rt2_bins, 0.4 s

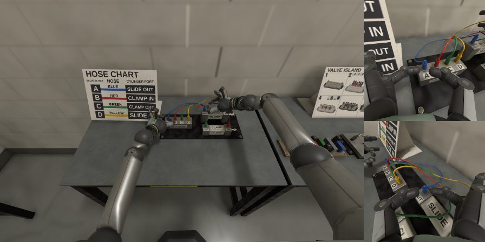R 764 -163 131, 51 70 -51, 82 -57 3, 20, tips 0 -19 129, 23 101 130, 0 18 131, -23 99 133. L 704 71 103, 86 -32 -39, -36 -93 -1, 16, tips 0 18 129, 23 -98 133, 0 -15 131, -23 -96 134. Base. Camera 134 -3 721, 66 -2 -75, -3 -100 0

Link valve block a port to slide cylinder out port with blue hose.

0 122 126 163 128 128 128 205 128 126 128 128 129 127 128 130 128 128 128 128 107 136 157 128 128 128 211 128 130 128 128 127 127 128 126 128 128 128 128 128 128 128
